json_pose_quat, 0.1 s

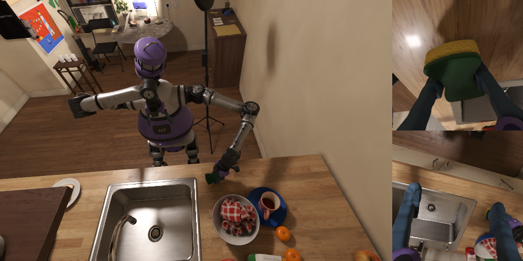R 304 47 335, 0 0 -100, 0 100 0, 100. L 501 317 45, 7 -34 -94, 98 20 0, 37. Camera 924 241 1004, -63 -1 -78, 6 100 -6
{"right": {"position": [0.304, 0.047, 0.335], "rotation": [0.000, 0.000, 1.000, 0.000], "gripper": 0.100}, "left": {"position": [0.501, 0.317, 0.045], "rotation": [0.136, 0.622, 0.763, -0.109], "gripper": 0.037}}

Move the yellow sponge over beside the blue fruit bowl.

{"right": {"position": [0.305, 0.047, 0.335]}, "left": {"position": [0.523, 0.303, 0.055], "rotation": [0.146, 0.546, 0.819, -0.096], "gripper": 0.035}}
